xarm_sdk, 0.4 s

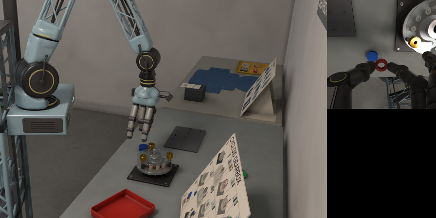R 475 1 128, 0 0 -100, -45 -89 0, 23, tips 0 -24 175, 30 95 177, 0 22 178, -30 95 177. Camera 334 -1448 792, 13 92 -37, 99 -12 5
arm.set_servo_cartesian([474.9, 0.6, 127.6, 180.0, -0.2, -26.5])
arm.set_gripper_position(128)
arm.move_thumb(0.0, -24.4, 175.2)
arm.move_index(30.3, 94.5, 176.5)
arm.move_middle(0.0, 21.8, 177.7)
arm.move_ring(-30.3, 94.5, 176.5)

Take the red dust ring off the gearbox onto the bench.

arm.set_servo_cartesian([469.1, 37.8, 76.4, 179.8, -0.1, -42.7])
arm.set_gripper_position(46)
arm.move_thumb(0.0, -15.6, 172.3)
arm.move_index(30.3, 94.4, 176.6)
arm.move_middle(0.0, 8.4, 173.2)
arm.move_ring(-30.3, 94.4, 176.6)
